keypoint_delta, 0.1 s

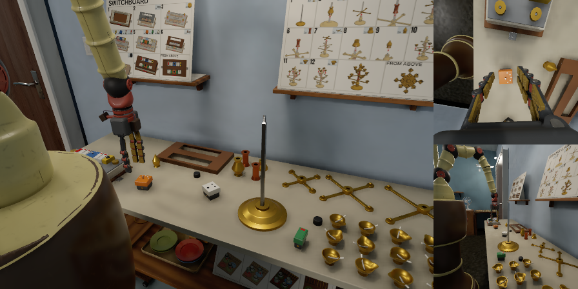R -319 490 874, -1 100 0, 27 0 96, 57. Base. Camera 593, -2 45 89, 100 5 0

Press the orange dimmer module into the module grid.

R522509492503500499502499500
